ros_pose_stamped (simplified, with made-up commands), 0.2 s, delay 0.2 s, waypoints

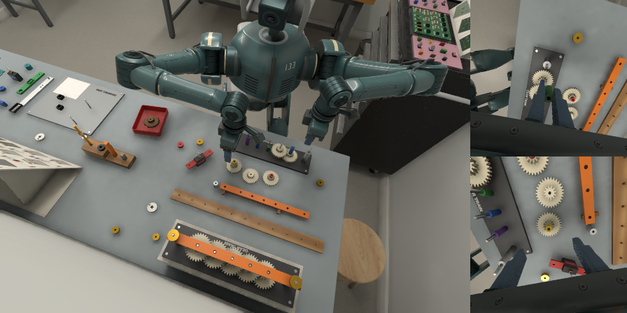R 376 -125 116, -1 0 -100, 95 -31 -1, 77. L 357 123 165, 0 1 -100, 95 -30 0, 13. Base. Camera 795 -144 785, -50 4 -86, -2 100 5
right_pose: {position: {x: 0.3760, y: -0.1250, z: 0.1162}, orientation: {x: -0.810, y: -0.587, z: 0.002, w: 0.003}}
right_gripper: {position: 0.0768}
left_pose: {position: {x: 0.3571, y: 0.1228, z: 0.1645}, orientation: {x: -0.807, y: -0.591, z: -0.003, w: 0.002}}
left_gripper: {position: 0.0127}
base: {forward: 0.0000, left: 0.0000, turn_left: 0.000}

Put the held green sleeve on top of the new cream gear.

right_pose: {position: {x: 0.3770, y: -0.1273, z: 0.1161}, orientation: {x: -0.806, y: -0.592, z: 0.001, w: 0.000}}
left_pose: {position: {x: 0.3359, y: 0.0778, z: 0.1600}, orientation: {x: -0.802, y: -0.598, z: 0.001, w: -0.002}}
left_gripper: {position: 0.0003}
base: {forward: -0.0004, left: -0.0004, turn_left: -0.001}
